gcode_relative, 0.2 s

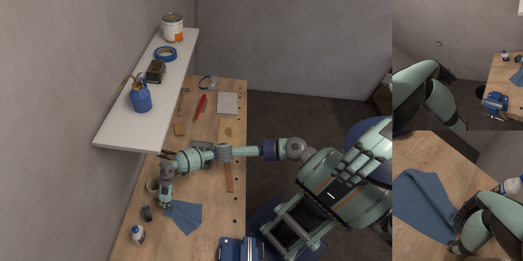R 626 -471 57, -14 -14 -98, 72 67 -20, 36, tips 15 21 124, 21 72 126, 4 72 125, -12 73 122. L 313 -32 694, 0 0 -100, -100 0 0, 96, tips 15 12 123, 21 -106 124, 4 -106 125, -13 -107 122. Camera 784 -28 1144, -38 -52 -76, -81 59 0

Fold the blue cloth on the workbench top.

T1 G91 G1 X-9.0 Y15.0 Z8.6 A0.9 B-1.6 C-7.3 S35.9
